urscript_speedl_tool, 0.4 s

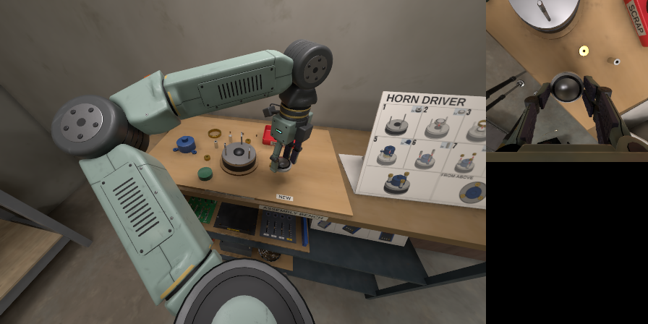R 114 327 333, 1 100 0, 77 -1 63, 56. Base. Camera 436, 0 70 71, 100 0 0

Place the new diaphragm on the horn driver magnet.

speedl(in_tool([0.196, -0.046, -0.071, 0.01, 0.00, 0.00]), a=5)
rq_move(147)
set_base([0.000, 0.000, 0.000])
